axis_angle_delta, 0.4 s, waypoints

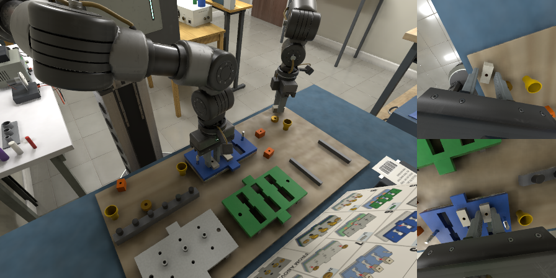R 501 -22 50, 0 0 -100, -15 -99 0, 19. L 473 354 35, 0 -1 -100, 77 -64 0, 35. Camera 799 -312 554, -52 48 -71, 68 73 -1

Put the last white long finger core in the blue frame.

right position: 0.0 0.0 -0.1; gripper: 3.4
left position: 0.0 0.0 0.0; gripper: 0.0
